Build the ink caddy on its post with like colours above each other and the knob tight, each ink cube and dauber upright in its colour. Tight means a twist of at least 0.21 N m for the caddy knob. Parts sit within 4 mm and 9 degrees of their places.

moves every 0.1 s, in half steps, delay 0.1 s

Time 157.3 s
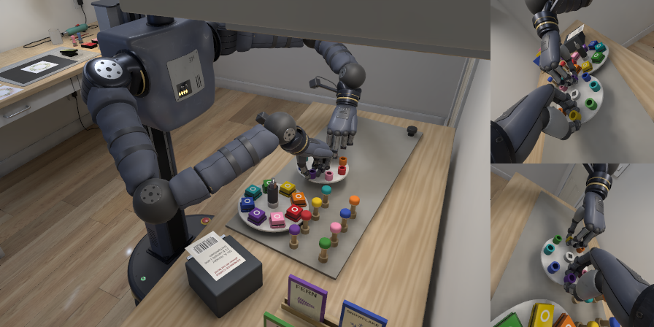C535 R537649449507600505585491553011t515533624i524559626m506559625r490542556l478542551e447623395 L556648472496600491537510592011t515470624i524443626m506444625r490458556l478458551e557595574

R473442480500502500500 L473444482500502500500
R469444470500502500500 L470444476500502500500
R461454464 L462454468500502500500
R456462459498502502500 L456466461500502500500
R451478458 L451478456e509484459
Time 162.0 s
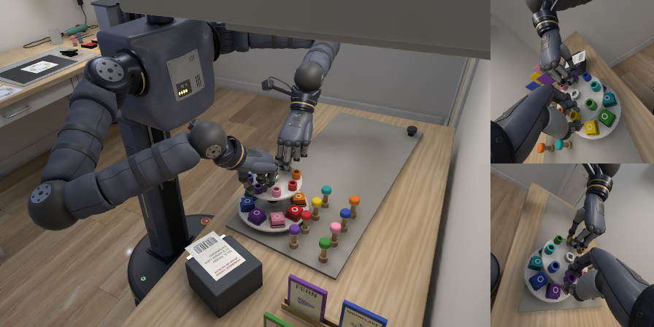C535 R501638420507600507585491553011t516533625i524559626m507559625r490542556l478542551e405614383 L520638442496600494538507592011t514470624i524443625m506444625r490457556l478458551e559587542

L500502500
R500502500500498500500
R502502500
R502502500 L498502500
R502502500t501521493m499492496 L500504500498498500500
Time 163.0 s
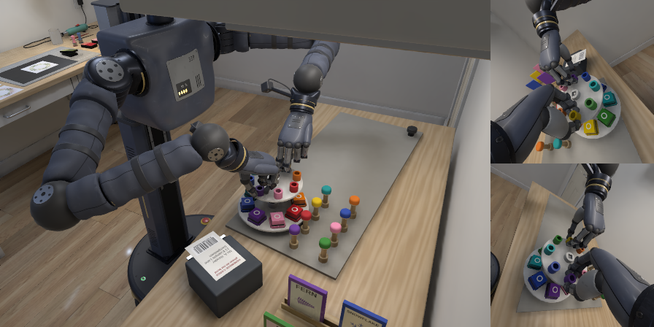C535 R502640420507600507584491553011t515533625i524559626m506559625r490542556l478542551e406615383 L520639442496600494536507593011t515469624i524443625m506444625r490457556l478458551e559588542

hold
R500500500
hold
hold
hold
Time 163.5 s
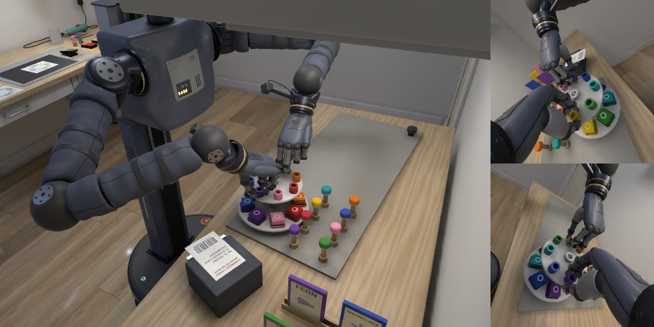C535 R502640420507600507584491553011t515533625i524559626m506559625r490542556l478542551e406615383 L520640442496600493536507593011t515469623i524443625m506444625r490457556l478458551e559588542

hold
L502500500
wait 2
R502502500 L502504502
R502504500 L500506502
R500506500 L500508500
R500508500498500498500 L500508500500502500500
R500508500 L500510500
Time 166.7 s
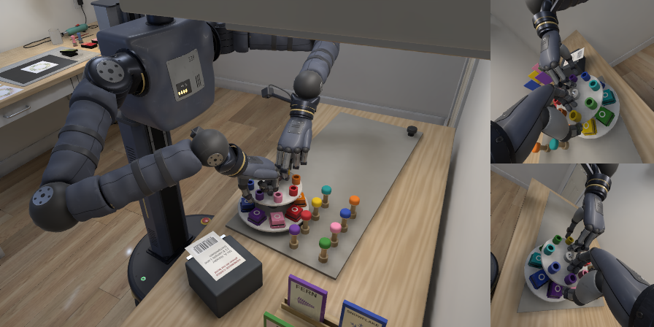C535 R502643420507600506585491553033t515523624i524570626m507572625r490541565l478540559e405616384 L520643442496600492537509592033t515477625i524428626m506430625r490459565l479461559e559590542

R500490500r500499501 L502488500i500502499
R500480500i499500500m500499500 L502478500e502482500
R498472498i500501500 L500472502
R495468497m500498500 L506468507500496500500
R494468493498500500500 L515468513500492500500i500499501m500501500
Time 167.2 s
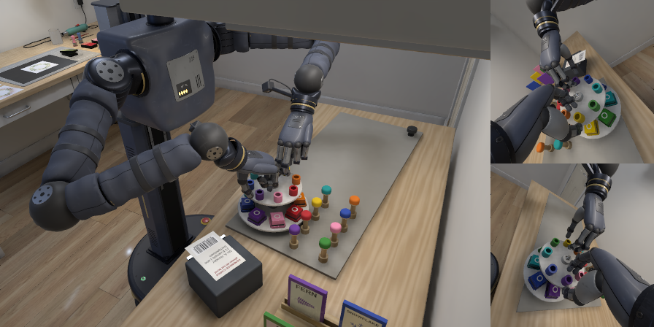C535 R501638420507600505585491553033t515523624i524570625m507571626r490540566l479539559e406614383 L521637443496600492536509593032t515477625i524430625m506429626r490459566l479461559e559586543

R486476483498500502500 L532480521502484500500
R475486471497500505500 L548496532502476500500
R467492464497500505500 L561504541502470500500
R465494465497498505500m500500499 L569504550502466500500e499492566
R463498463497498505500 L574506555502464500500e495492569
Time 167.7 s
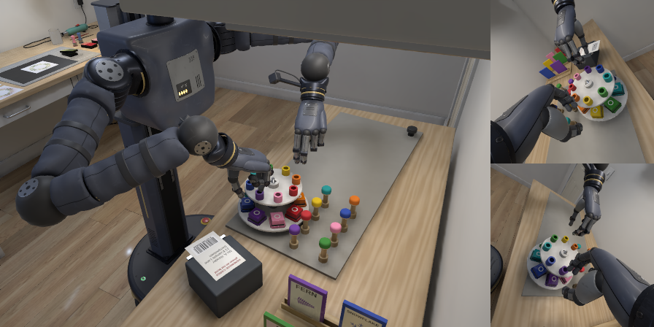C535 R495634412504600503584495553032t515523624i524570625m507571626r490540566l479539559e399610382 L534636452498600493515507599032t515477625i524429626m506430626r490459566l479461559e560584556

R462500461497500505500e461478501 L574506555502464500500e493496567
R466500461497500505500 L574506553502464500500
R472496466497500505500 L573504551502464500500
R478498476 L574508553502464500500
R487498487 L576508552502464500500
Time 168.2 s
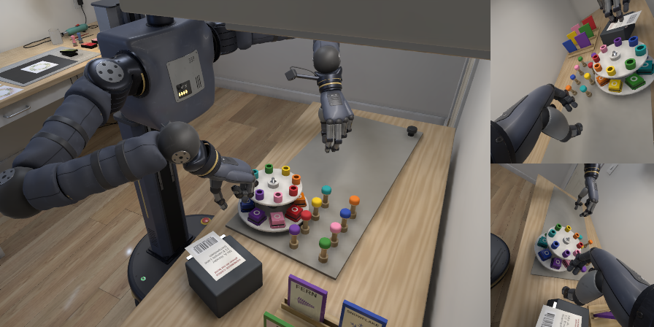C535 R486633403500600501584499554032t515523624i524570625m507571625r490540566l479539559e391605383 L554637466500600494481506598032t515477625i524429626m506430626r490459566l479461559e557585573

L578508552504464499500
L577508550504464499500e488496538
R500500500 L573508551502464500500
L571508551502464500500
R500500500498500500500 L571508551502464502500
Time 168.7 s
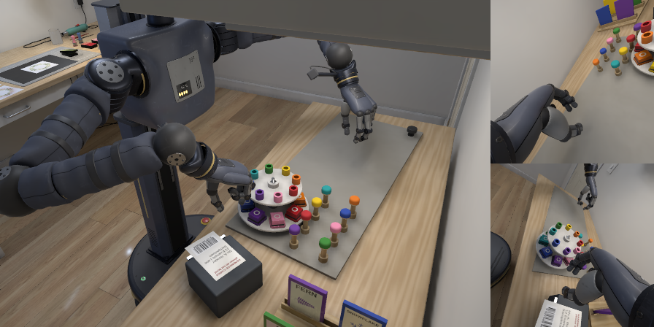C535 R485633403500600501584499554032t515523624i524570625m507571625r490540566l479539559e390605383 L574639480502600496450504586032t515477625i524429626m506430626r490459566l479461559e554585583

R500500500 L571506549502464502500
L574506547502464500500
L578506546502464500500e495498513
L577508548502464500500e496496509
L575508550502464500500e497500507
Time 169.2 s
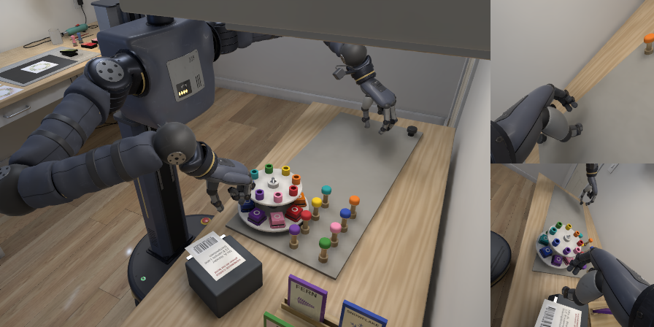C535 R485633402500600500584500554032t515523624i524570625m507571625r490540566l479539559e390604383 L594641493502600498424502565032t515477625i524429626m506430626r490459566l479461559e552586587

L574508553500464502500e497502505
L576506552500464502500
L574506553502464500500
L571508551502466500500
L569512550502468500500
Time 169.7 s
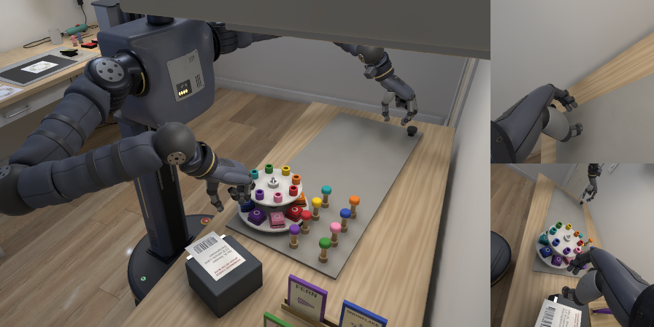C535 R485633402500600500584500554032t515523624i524570625m507571625r490540566l479539559e390604383 L614643507500600500407501537032t515477625i524429626m506430626r490459566l479461559e552587587

L568516548500470500500
L563524541500478500500
L555530535500486500500e509506484
L546534529e507506484
L536530523
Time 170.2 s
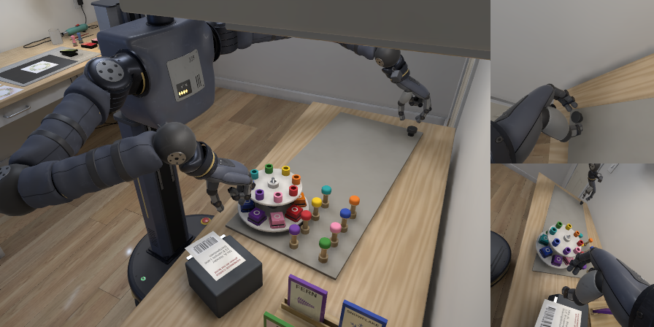C535 R485633402500600500584500554032t515523624i524570625m507571625r490540566l479539559e390604383 L630650517500600500402500520032t515477625i524429626m506430626r490459566l479461559e554589583

L522522515
L512514509
L505506505
L502502502500498500500
hold
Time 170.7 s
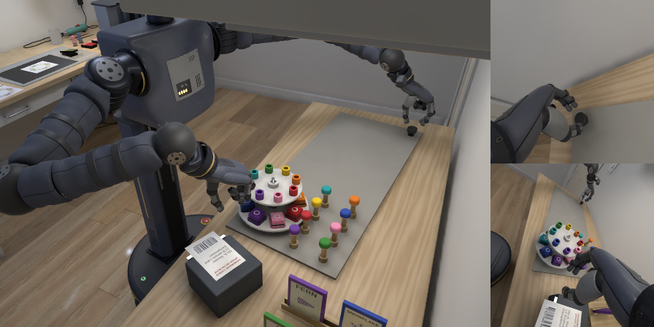C535 R485633402500600500584500554032t515523624i524570625m507571625r490540566l479539559e390604383 L634654520500600500402500520032t515477625i524429626m506430626r490459566l479461559e554590582

hold
hold
hold
L498498500
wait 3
L500504502t500507500i500493500m500492500
L501510504
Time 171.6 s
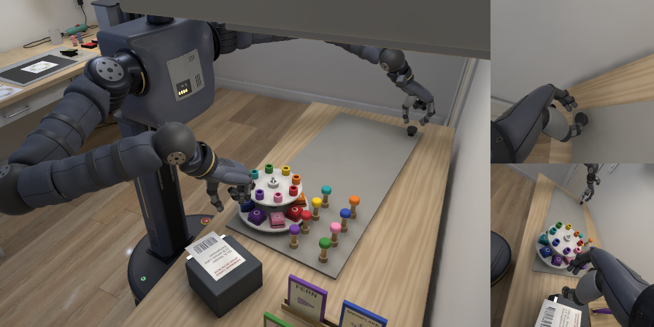C535 R485633402500600500584500554032t515523624i524570625m507571625r490540566l479539559e390604383 L633653520500600500402500520033t515477625i524429626m506430626r490459566l479461559e554590582

L499516504
L499520504
L498522502
L498522502
L500522500
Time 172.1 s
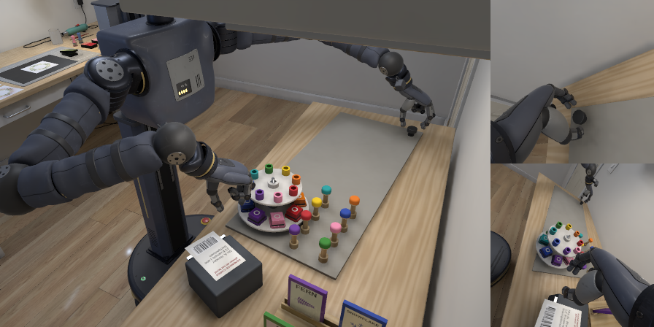C535 R485633402500600500584500554032t515523624i524570625m507571625r490540566l479539559e390604383 L633658521500600500402500520046t515484625i524422626m506422626r490459566l479461559e554592582

L500522498
L500518498
L500510500
L500504500
hold
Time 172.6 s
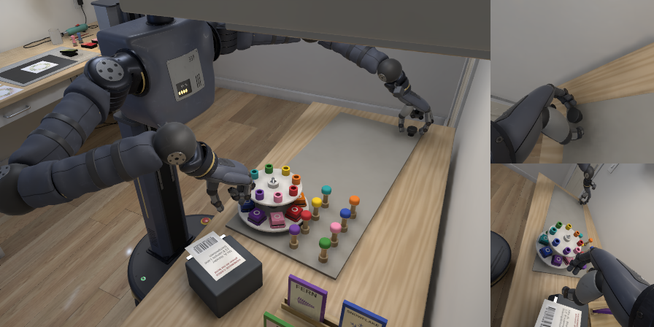C535 R485633402500600500584500554032t515523624i524570625m507571625r490540566l479539559e390604383 L633663520500600500402500520046t515484625i524422626m506422626r490459566l479461559e555593581

hold
Lt500494500i500506500m500505500
L502498500t500493500m500506500
Li500507500m500506500
Lt500495500i500507500m500506500
Lt500496500i500507500m500506500
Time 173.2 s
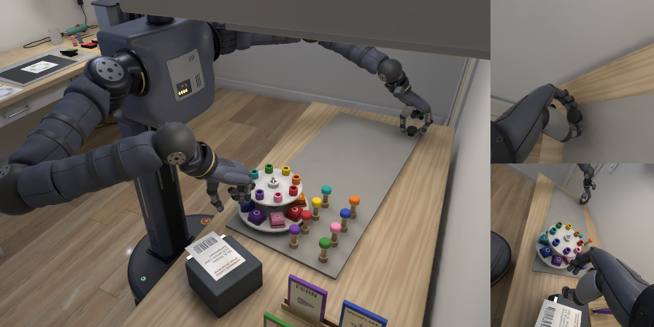C535 R485633402500600500584500554032t515523624i524570625m507571625r490540566l479539559e390604383 L634663520500600500402500520033t515477625i524429626m506428626r490459566l479461559e555594581

Lt500496500i500507500m500506500
Lt500500499i500502499m500506499
Lm500504499
Lt501490498i499506498
Lt501482496i499509498m500505498r500500497l500499498
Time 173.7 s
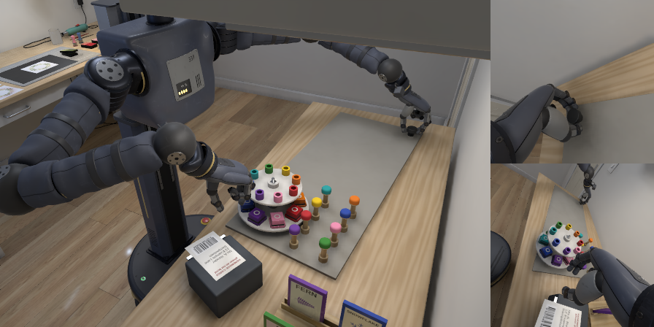C535 R485633402500600500584500554032t515523624i524570625m507571625r490540566l479539559e390604383 L634662520500600500402500520028t515477624i524434625m506435626r490459566l479461559e555593581

Lt501482496l501500497
Li499509498m500506497r500500497l501500497
Lr500500497l501499497
Lt502485497l500500498
Lr500500497l500500498
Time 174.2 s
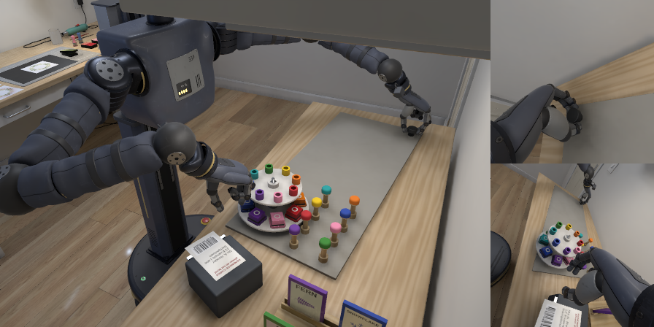C535 R485633402500600500584500554032t515523624i524570625m507571625r490540566l479539559e390604383 L634663520500600500402500520025t515475624i525435626m507435625r490459561l479460555e555593581

L498494498m499506498r500499497l500500498
L497484497
L494468493r500499497l500499498
L488458491
L476450483
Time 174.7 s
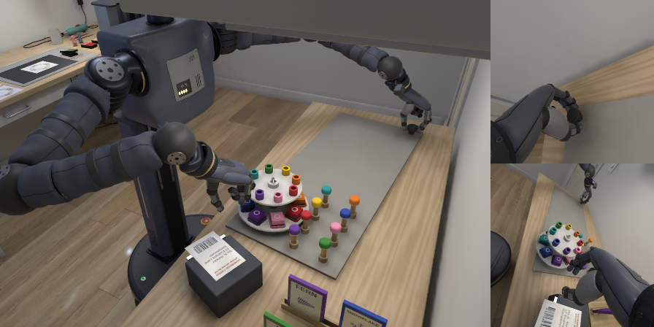C535 R485633402500600500584500554032t515523624i524570625m507571625r490540566l479539559e390604383 L633658519500600500402500520025t515475625i525435626m506435625r490458557l479460552e554592582

L462448476500498500500r500499499l500499499e498476511
L444452460500496500500e499474504
L428462445500494500500t502484496i498510498
L418472437500492500500t502482495i498511497m500507497l500499500
L416480437500492502500t503480494i498512496m500508497
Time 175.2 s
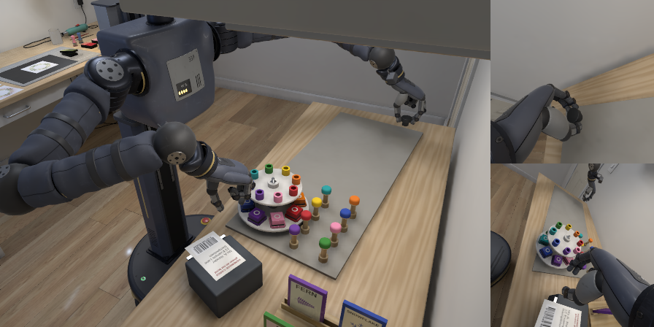C535 R485633403500600500584500554032t515523624i524570625m507571625r490540566l479539559e390604383 L619646509501600499401501516025t515475624i524435626m506435625r490457556l478459551e554587583

L416484439500492502500t503479494m500509497
L418486439502492502500e512488464
L416484437500492502500e513484458
L416480437500492500500
L414478440500492500500
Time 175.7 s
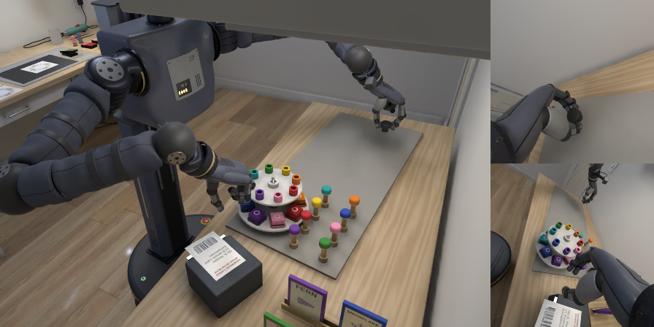C535 R485633403500600500584500554032t515523624i524570625m507571625r490540566l479539559e391606383 L596642493500600500400500508024t515474624i525435626m506435625r490457556l478458551e557585574

L412476440500494502500
L410480441500494502500
L412480438500492502500e509482424
L415478435500492502500t502482495i498511497m500507497
L417478433502492500500t502480494i497512496m500508497
